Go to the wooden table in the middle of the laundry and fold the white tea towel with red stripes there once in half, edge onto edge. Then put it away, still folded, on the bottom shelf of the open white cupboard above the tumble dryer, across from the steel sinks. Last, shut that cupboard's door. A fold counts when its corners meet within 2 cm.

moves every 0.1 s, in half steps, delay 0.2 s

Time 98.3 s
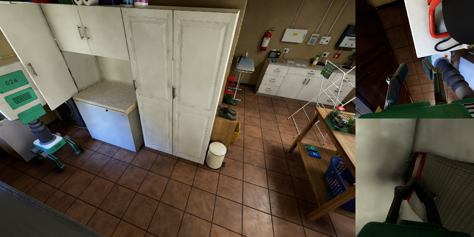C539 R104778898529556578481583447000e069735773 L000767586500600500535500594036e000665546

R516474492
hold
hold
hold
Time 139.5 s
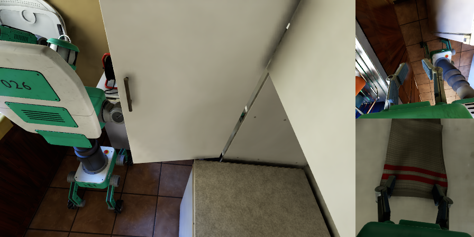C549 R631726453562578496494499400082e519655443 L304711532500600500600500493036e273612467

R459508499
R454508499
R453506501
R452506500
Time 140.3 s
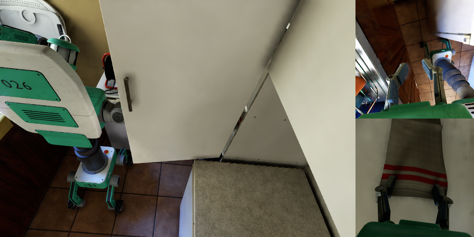C549 R616726455562578496494500400082e510642447 L304711532500600500600500493036e273612467

R459506499
R463506500
R472506500
hold
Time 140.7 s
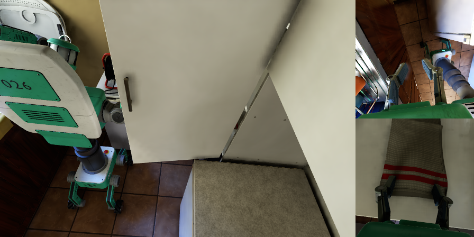C549 R608726455562578496494500400082e505636449 L304711532500600500600500493036e273612467

hold
hold
R495494497
R493486496503502502490
R493466496503500495490
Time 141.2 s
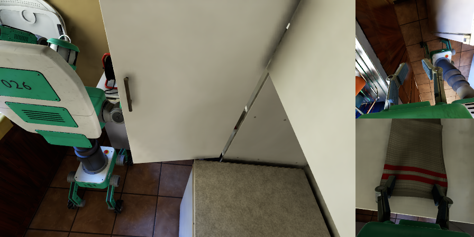C549 R606726455562578496494499400082e503635450 L304711532500600500600500493036e273612467

R494448499501500487460
R498440499499500478461
R503448499498500476500
R503468499498500483500
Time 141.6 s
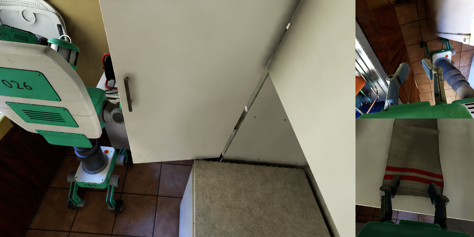C549 R605721455565576496494501400053e499631450 L304711532500600500600500493036e273612467

hold
R499496497
hold
hold
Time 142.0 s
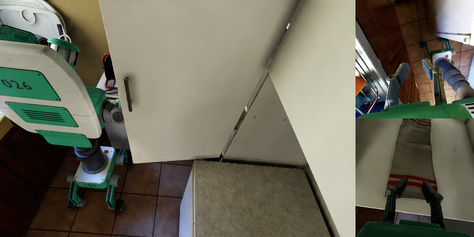C549 R605714455573568496493501400036e495629455 L304711532500600500600500493036e272612467

hold
hold
R499496497
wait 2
R498496496
hold
R511496497501500498508
R534494497500500496500
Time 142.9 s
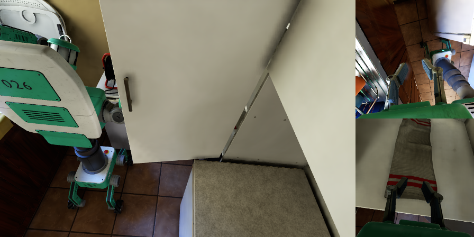C549 R606714455573568496493501400036e495629455 L304711532500600500600500493036e272612467

R560492495499500495522
R580492493500500493500
R592490493501500491536
R595490492501500491500
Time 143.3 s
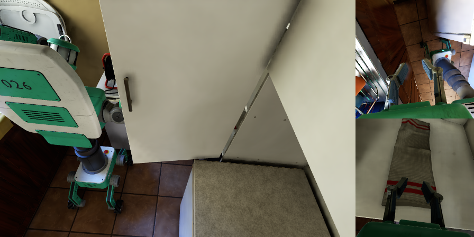C549 R613714455575566495493500400036e500633454 L304711532500600500600500493036e272612467

R596488493499500490520
R596488493499500490500
R586488494499500490510
R568490493
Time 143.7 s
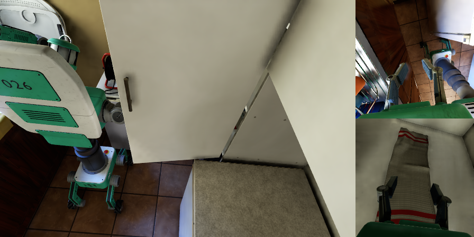C549 R632713454578563495493500400084e512645449 L304711532500600500600500493036e272612467

R544490495
R518490497500500496500
hold
hold
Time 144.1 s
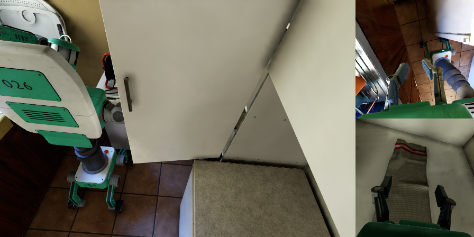C549 R648712453580560494493500400094e521661444 L304711532500600500600500493036e272612467

R497494498
hold
hold
B500496500
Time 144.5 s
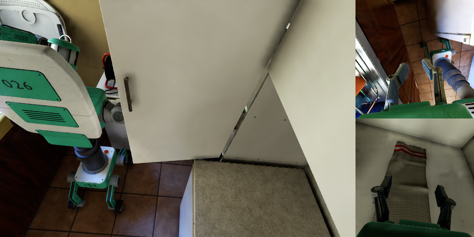C549 R648711453581558494493500400094e521661445 L304711532500600500600500493036e272612467

B501484500
B501468500
B502454500
B502446500
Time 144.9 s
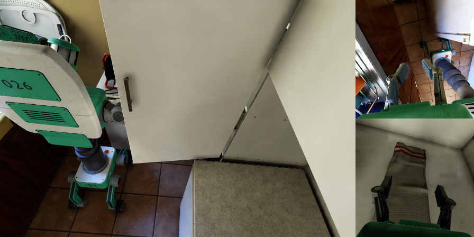C549 R649710453581558494493500400094e524662444 L305711532501600500600499493036e275612467

B502447499
B501456499
B501472500
hold
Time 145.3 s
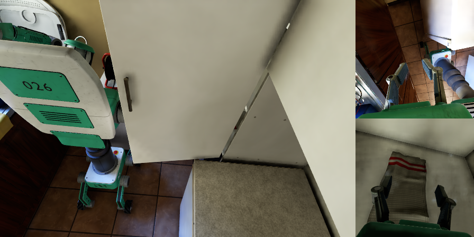C549 R671712452581559494493500400094e545664443 L328711531500600500600500493036e296612466

hold
hold
hold
hold
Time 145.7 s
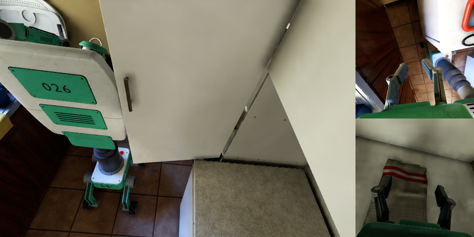C549 R680713451581559494493500400094e550659444 L335711531499600500600501493036e301612466

hold
hold
hold
hold
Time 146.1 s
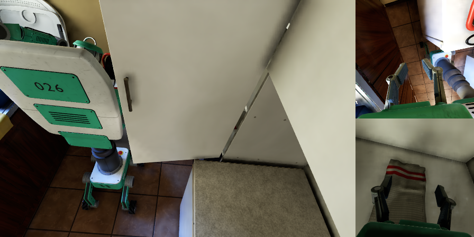C549 R677710452581558494493500400094e551661443 L333711531500600500600500493036e302612466

hold
R487496495500508500489 B500500500
R483502490501518503470 L498498499
R478506490501526505500
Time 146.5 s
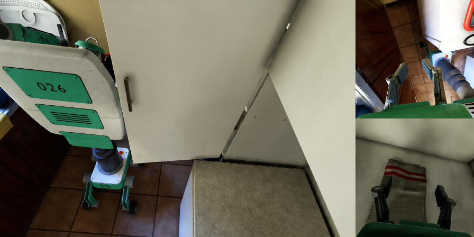C549 R678711451581558494493500400094e551661443 L334711531500600500600500493036e302612466

R475508488501530505460
R471508486501534505460
R472506484501534505460
R476504489501528505480
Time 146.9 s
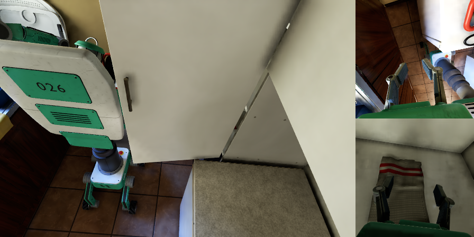C549 R675713450577561482477500403078e550661451 L334711531500600500600500493036e302612466

R480502491501520505500
R488502493501512503500
R493498496
hold
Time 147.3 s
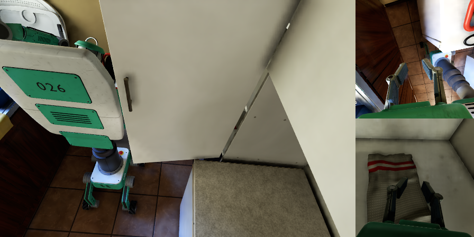C549 R671715447570564468458500409035e549664457 L334711531500600500600500493036e303612466

hold
B500499500
B500491500
B500476500
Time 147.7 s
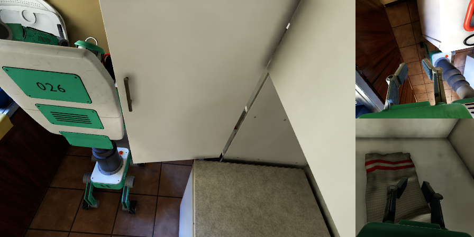C549 R670715447569564466456500410035e549664457 L334711531500600500600500493036e302612466

B500459501
B500448501
B500444501
B499448501
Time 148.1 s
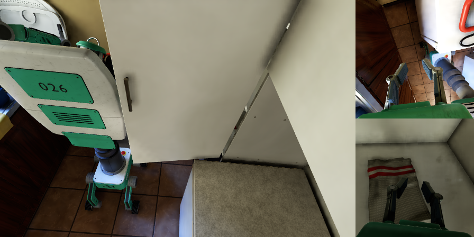C549 R676712447570563466456500410035e558665456 L340712531501600500600499493036e311612465

B499459501
B500476501
hold
L475504499
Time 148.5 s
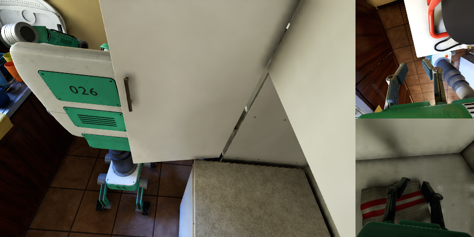C549 R702718446569565467456500410035e580665455 L366710529499600500600501493036e333612463

hold
hold
hold
hold
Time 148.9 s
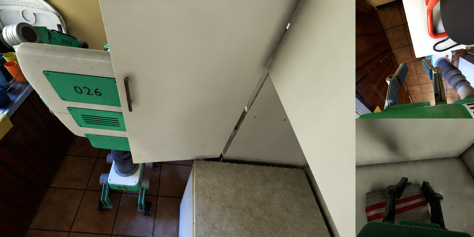C549 R700713446570563467456500410035e579661457 L364711529501600500600499493036e332612463

hold
hold
hold
hold
